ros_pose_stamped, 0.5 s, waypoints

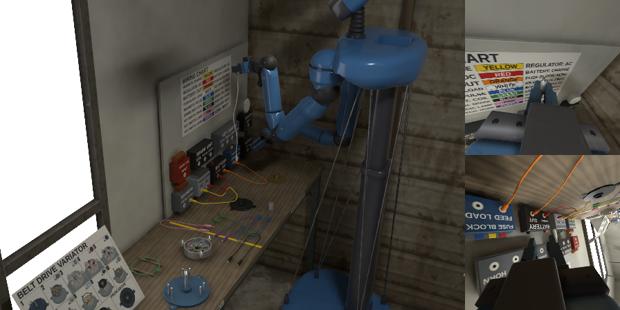R 529 -127 164, 54 68 -50, -78 62 0, 26. L 591 -32 595, 88 -35 -31, -37 -93 0, 11. Base. Camera -474 2189 1256, 40 -82 -41, -90 -44 1
right_pose: {position: {x: 0.5290, y: -0.1267, z: 0.1644}, orientation: {x: -0.378, y: 0.778, z: 0.218, w: 0.452}}
right_gripper: {position: 0.0265}
left_pose: {position: {x: 0.5909, y: -0.0318, z: 0.5948}, orientation: {x: 0.795, y: -0.151, z: 0.577, w: 0.110}}
left_gripper: {position: 0.0108}
base: {forward: 0.0000, left: 0.0000, turn_left: 0.000}

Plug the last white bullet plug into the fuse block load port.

right_pose: {position: {x: 0.5296, y: -0.1231, z: 0.1637}, orientation: {x: -0.378, y: 0.778, z: 0.218, w: 0.452}}
left_pose: {position: {x: 0.5908, y: -0.0317, z: 0.5950}, orientation: {x: 0.795, y: -0.151, z: 0.577, w: 0.110}}
left_gripper: {position: 0.0005}
